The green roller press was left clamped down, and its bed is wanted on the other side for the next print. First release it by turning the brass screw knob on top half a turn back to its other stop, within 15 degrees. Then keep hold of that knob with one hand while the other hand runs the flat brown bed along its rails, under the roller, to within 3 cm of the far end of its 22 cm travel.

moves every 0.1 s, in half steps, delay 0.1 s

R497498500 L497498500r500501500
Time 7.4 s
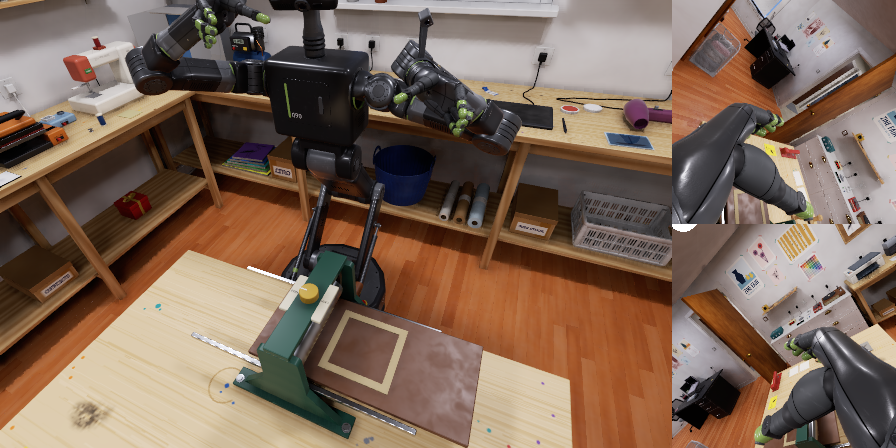C541 R451531437571519432433488427096t515488623i521606624m504606625r487607622l472604602e369570495 L537562401452506412413488547096t515512623i521394624m504394625r487393622l472396602e597606461

R496500499t500506501i500494501m500494500r500494500l500496502 L494500495500500497500t500494501i500506501m500506500r500506500l500504502
R494502495500500503500t500511501i500489501m500488500r500488500l500491504 L491504486496500492500t500489501i500511501m500512500r500512500l500509504
R490508487501498506500t500511501i500488501m500488500r500488500 L483516470492500484500t500488501i500512501m500512500r500512500
R486512479501498508500t500512500i500488500m500488500r500488500 L471530453491502476500t500487500i500512500m500512500r500512500
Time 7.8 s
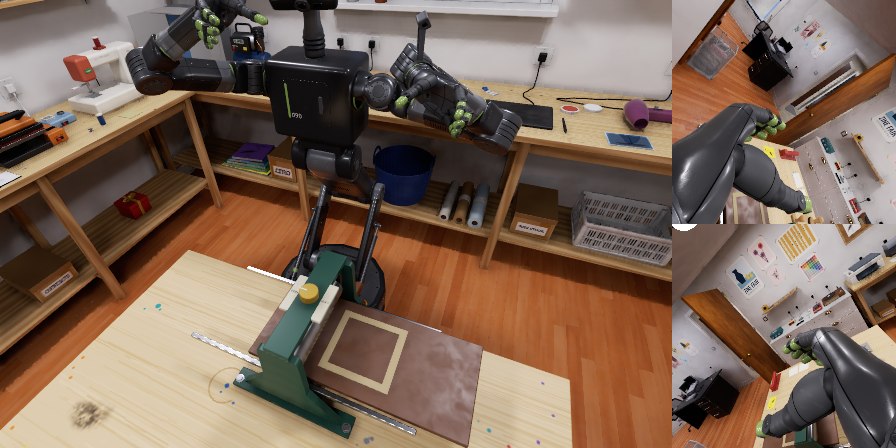C541 R451532436571520432433487426086t515496624i521597626m504598625r488598622l472598605e369570495 L536563399452506412412492547086t515504624i521403626m504402625r487402622l472402605e597606462

R482516471502498511500t500505501i500498500m500499500r500494500l501495502 L459548441488504463500t500497500i500501500m500501500r500506500l501505503e497512500
R480518467503498512500t501519500i500491500m500495500r500495500l501494503 L450562440485504454500t500488500i500506500m500504500r500506500l501507503e492524494
R479522464505496514500t500503500i500497500m500496500r500497500l500494503 L443572447485506446500t500497500i500502500m500503500r500502500l501507503
R479524464504496515500t500509500i500495500m500496500r500497500 L440574457486508439500t500496500i500504500m500505500r500504500
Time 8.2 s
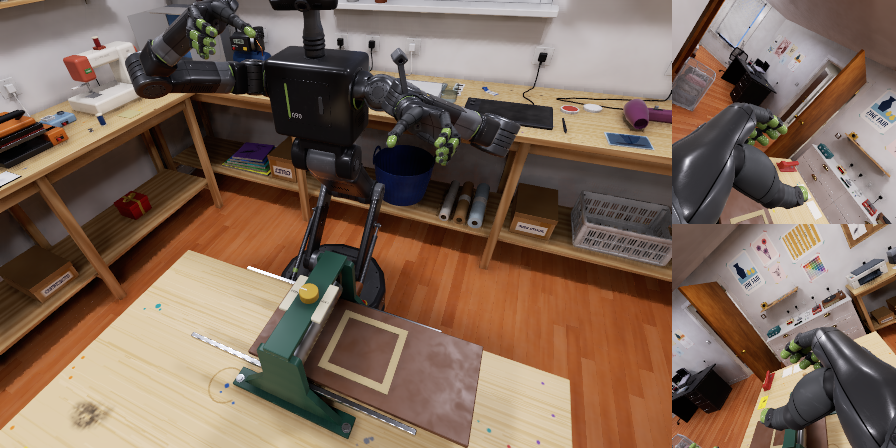C541 R448536430570527434436484425064t515510625i521587626m504591625r488589622l473592608e368573496 L528574387453512413415521549068t515493625i521411626m504409625r488411622l473409608e596608461

R478526463504496515500t501523496i500486499m500490499 L440572467487512435500i500499500m500501500r500502500
R478524466504496515500t500497500i500501500m500498500 L444564475488514433500t500485499i500507500m500503500l500501500
R480524467502496514500i500504500 L447554480489518432500t499500500i500502500
R480524467502494514500 L450548483491520428500t500493500i500504500m500504500
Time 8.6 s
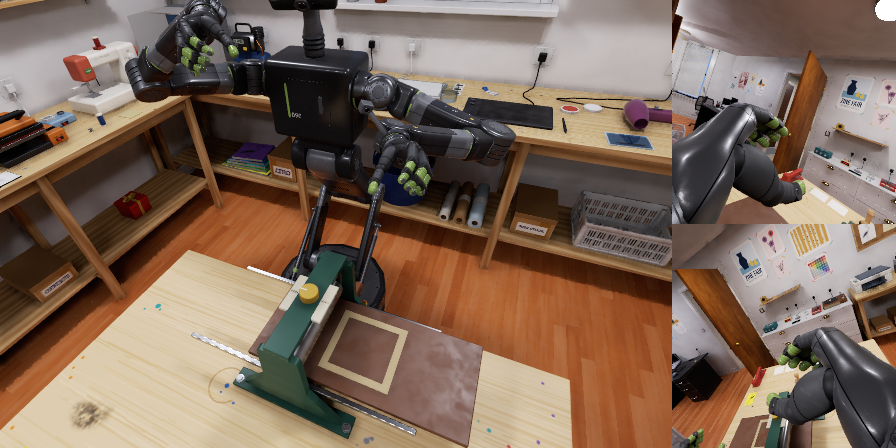C541 R444542422569537437441479422048t516519624i521581626m504584625r488587622l472589609e366576496 L517589380454527415439560552056t515485624i521415626m504413625r488414622l473413610e594613460

R481528466504494515500 L452540484494524428500t500508500i500498500m500501500
R480528467504496515500 L450534483496528429500
R481528468502496514500 L453530479497532430500
R481528468504494515500 L454526475499534429500
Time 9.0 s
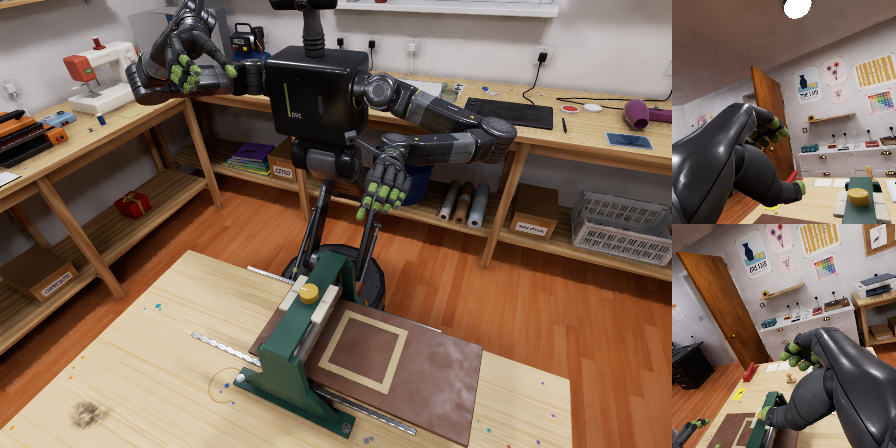C541 R440548415566545441446474420063t515508625i521586626m504586625r488587622l472589609e365578496 L507599376458546422487582556061t515490624i521415626m504415625r488414622l473412609e595611460

R481528468505494514500 L459522471502536431500
R483526472503494512500 L463518472503538440500
R485526476502496511500 L466514475504538445500
R487524480502496511500 L468510476505538451500
